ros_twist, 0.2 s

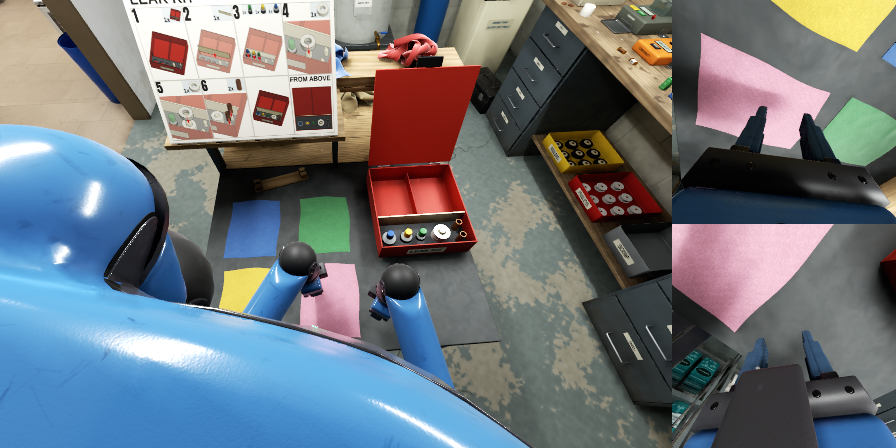R 306 -2 64, 2 3 -100, 100 -9 1, 51. L 279 190 78, 12 -2 -99, 73 68 8, 47. Base. Head 26 60. Camera 90 29 825, 45 22 -87, 44 -90 0

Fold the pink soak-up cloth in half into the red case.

right_twist: {linear: {x: -0.046, y: 0.108, z: 0.000}, angular: {x: -0.08, y: 0.00, z: 0.50}}
right_gripper: {position: 0.051}
left_twist: {linear: {x: -0.066, y: 0.031, z: -0.029}, angular: {x: 0.04, y: 0.14, z: -0.66}}
left_gripper: {position: 0.047}
cmd_vel: {linear: {x: 0.000, y: 0.000}, angular: {z: 0.00}}
head: {pan: 0.00, tilt: 0.00}
